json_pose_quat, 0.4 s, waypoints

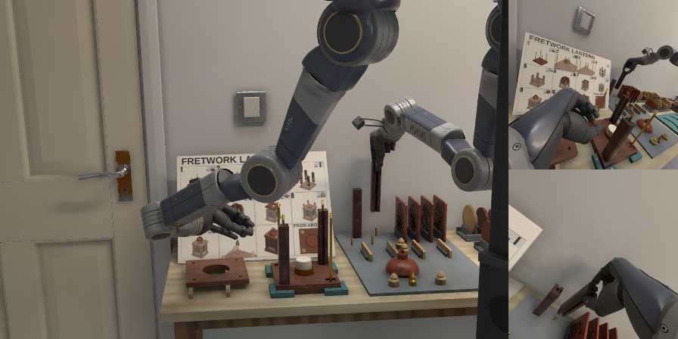R 591 -325 217, 25 -13 -96, 84 -46 28, 9, tips 15 29 124, 15 61 125, 7 44 63, -10 42 56, -22 42 51. L 502 166 146, -36 -79 -49, -83 51 -22, 11, tips 15 -34 124, 21 -60 126, 4 -60 125, -12 -60 122, -28 -62 109. Base. Camera -661 887 581, 82 -53 -21, -54 -84 -3
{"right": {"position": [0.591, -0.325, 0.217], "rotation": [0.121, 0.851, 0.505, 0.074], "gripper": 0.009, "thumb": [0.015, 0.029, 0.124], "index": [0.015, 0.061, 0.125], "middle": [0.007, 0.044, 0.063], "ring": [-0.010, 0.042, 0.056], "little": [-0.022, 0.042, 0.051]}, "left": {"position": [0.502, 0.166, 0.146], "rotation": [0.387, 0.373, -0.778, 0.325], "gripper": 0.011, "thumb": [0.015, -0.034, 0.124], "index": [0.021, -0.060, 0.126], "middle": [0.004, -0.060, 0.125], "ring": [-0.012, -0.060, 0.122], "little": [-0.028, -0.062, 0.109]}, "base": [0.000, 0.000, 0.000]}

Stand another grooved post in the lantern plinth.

{"right": {"position": [0.559, -0.258, 0.274], "rotation": [0.119, 0.849, 0.509, 0.070], "gripper": 0.000, "thumb": [0.018, 0.052, 0.117], "index": [0.019, 0.039, 0.117], "middle": [0.007, 0.045, 0.062], "ring": [-0.011, 0.042, 0.056]}, "left": {"position": [0.502, 0.167, 0.146], "gripper": 0.010, "middle": [0.004, -0.059, 0.126]}}
